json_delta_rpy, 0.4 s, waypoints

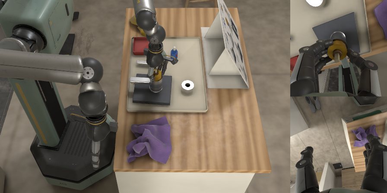R 453 -497 314, 0 0 -100, 0 100 0, 126, tips 0 -75 145, 23 74 147, 0 74 147, -23 74 147. L 531 -17 127, 0 0 -100, -28 -96 -1, 41, tips 0 27 144, 23 -22 146, 0 -32 147, -23 -21 145. Base. Camera 724 -1008 1301, -14 58 -80, 98 21 -2

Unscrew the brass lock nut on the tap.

{"right": {"position": {"x": -0.5, "y": 0.2, "z": 0.1}, "index": {"index_x": 0.0, "index_y": -0.1, "index_z": 0.0}, "middle": {"middle_x": 0.0, "middle_y": -0.1, "middle_z": 0.0}, "ring": {"ring_x": 0.0, "ring_y": -0.1, "ring_z": 0.0}}, "left": {"position": {"x": 0.5, "y": -1.0, "z": 1.4}, "rotation": {"roll": -0.2, "pitch": 0.2, "yaw": 55.6}, "grip": 0.21, "thumb": {"thumb_x": 0.0, "thumb_y": -25.9, "thumb_z": -9.6}, "index": {"index_x": 0.0, "index_y": 11.9, "index_z": -3.8}, "middle": {"middle_x": 0.0, "middle_y": 19.4, "middle_z": -4.1}, "ring": {"ring_x": 0.0, "ring_y": 9.0, "ring_z": -2.5}}}
